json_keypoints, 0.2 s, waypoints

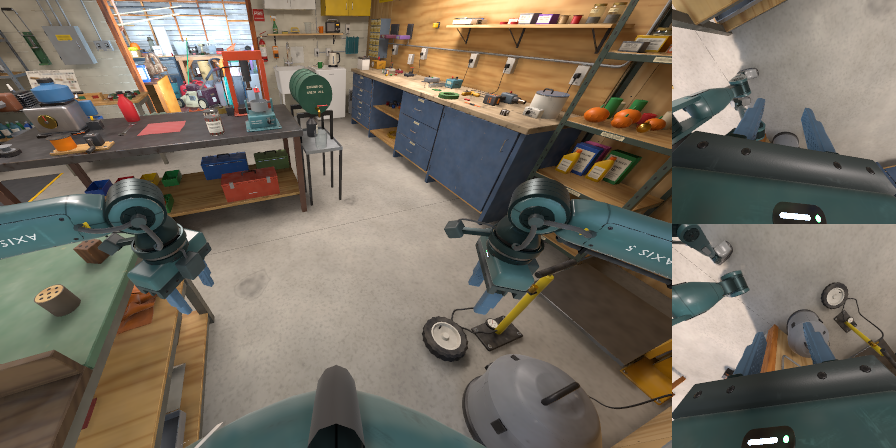R 377 -276 191, 0 0 -100, 97 -26 0, 52. L 378 271 191, 0 0 -100, 96 -27 0, 52. Base. Head 0 40. Camera 115 -1 587, 77 0 -64, 0 -100 0
{"right": {"points": [377.0, -275.6, 311.3, 342.6, -266.5, 191.1, 412.4, -285.3, 191.4]}, "left": {"points": [377.6, 271.1, 310.6, 412.6, 261.0, 190.7, 343.1, 280.4, 190.5]}, "base": [0.0, 0.0, 0.000], "head": [0.001, 0.697]}

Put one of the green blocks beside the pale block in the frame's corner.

{"right": {"points": [376.5, -274.8, 311.6, 342.3, -265.8, 191.3, 412.2, -284.6, 191.9]}, "left": {"points": [377.5, 271.8, 310.4, 412.4, 261.7, 190.5, 342.9, 281.1, 190.3]}, "base": [65.8, 0.6, 0.128]}
